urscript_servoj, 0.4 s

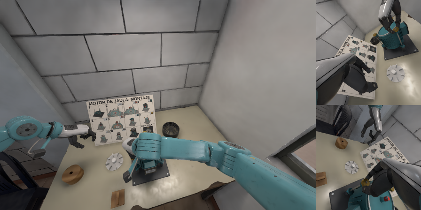R joints 54 8 -76 112 27 -83 46, 359 101 955, -1 1 -100, 72 69 0, 9, tips 10 29 124, 15 62 125, 7 45 64. L joints 34 76 -41 113 87 -50 -20, 426 323 972, 0 0 -100, -69 73 0, 21, tips 15 -22 125, 15 -71 125, 6 -44 74. Torso joints 365. Base. Camera 135 -3 1432, 77 -3 -63, -4 -100 0
servoj([0.9488, 0.1351, -1.3274, 1.9548, 0.4659, -1.4553, 0.8054]) # right
rq_move(231) # right
set_thumb([0.010, 0.029, 0.124]) # right
set_index([0.015, 0.062, 0.125]) # right
set_middle([0.007, 0.045, 0.064]) # right
servoj([0.6016, 1.3335, -0.7093, 1.9661, 1.5235, -0.8667, -0.3546]) # left
rq_move(200) # left
set_thumb([0.015, -0.022, 0.125]) # left
set_index([0.015, -0.071, 0.125]) # left
set_middle([0.006, -0.044, 0.074]) # left
set_torso([0.365])
set_base([0.000, 0.000, 0.0000])

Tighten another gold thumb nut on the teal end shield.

servoj([0.9212, 0.0713, -1.3469, 1.9505, 0.3276, -1.6123, 1.0224]) # right
rq_move(255) # right
set_thumb([0.019, 0.049, 0.118]) # right
set_index([0.018, 0.044, 0.118]) # right
set_middle([0.007, 0.045, 0.063]) # right
servoj([0.5977, 1.3352, -0.7105, 1.9680, 1.5222, -0.8616, -0.3542]) # left
rq_move(199) # left
set_thumb([0.015, -0.021, 0.125]) # left
set_index([0.015, -0.072, 0.126]) # left
set_middle([0.006, -0.044, 0.073]) # left
